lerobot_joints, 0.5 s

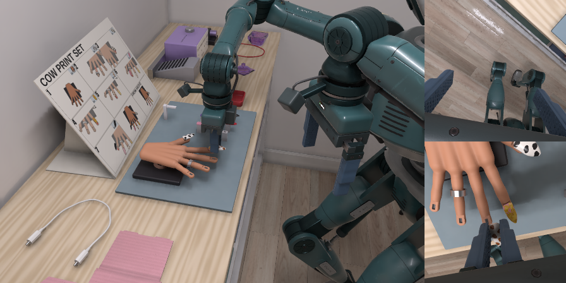R joints 109 26 -109 93 -74 79 -93, 477 -93 91, 0 -1 -100, -40 -91 0, 14. L joints 127 52 -92 109 -59 107 -118, 367 219 277, 0 0 -100, 0 -100 0, 110. Torso joints 289. Base. Camera 635 644 666, -16 -78 -60, -98 19 1
{"right_j1.pos": 108.6, "right_j2.pos": 25.7, "right_j3.pos": -108.7, "right_j4.pos": 92.9, "right_j5.pos": -73.8, "right_j6.pos": 79.4, "right_j7.pos": -93.3, "right_grip.pos": 12, "left_j1.pos": 126.8, "left_j2.pos": 51.8, "left_j3.pos": -92.3, "left_j4.pos": 109.1, "left_j5.pos": -59.0, "left_j6.pos": 106.9, "left_j7.pos": -118.3, "left_grip.pos": 100, "t1.pos": 289.1, "forward.pos": 0.0, "left.pos": 0.0, "turn_left.pos": 0.0}

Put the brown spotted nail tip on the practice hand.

{"right_j1.pos": 106.7, "right_j2.pos": 23.7, "right_j3.pos": -109.0, "right_j4.pos": 91.1, "right_j5.pos": -74.9, "right_j6.pos": 78.0, "right_j7.pos": -92.9, "right_grip.pos": 9, "left_j1.pos": 126.7, "left_j2.pos": 51.8, "left_j3.pos": -92.3, "left_j4.pos": 109.1, "left_j5.pos": -59.0, "left_j6.pos": 106.9, "left_j7.pos": -118.4, "left_grip.pos": 100, "t1.pos": 289.1, "forward.pos": 0.0, "left.pos": 0.0, "turn_left.pos": 0.0}
